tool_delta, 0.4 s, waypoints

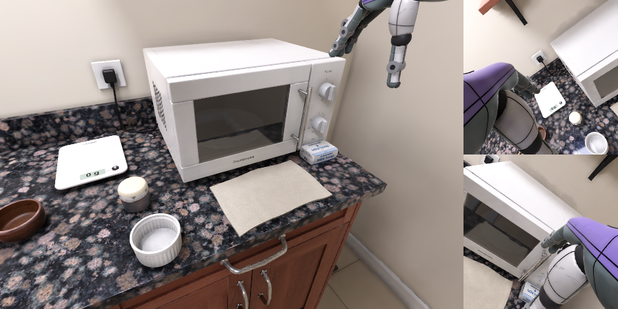R 206 94 394, -7 99 15, -41 -17 90, 96, tips 15 -12 123, 21 106 124, 4 106 125, -13 107 122. L -114 -116 222, 0 100 0, 42 0 -91, 96, tips 15 12 123, 21 -106 124, 4 -106 125, -13 -107 122. Camera 412, 0 56 83, 100 0 0

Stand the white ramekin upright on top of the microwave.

R511492640489500497500 L500500500
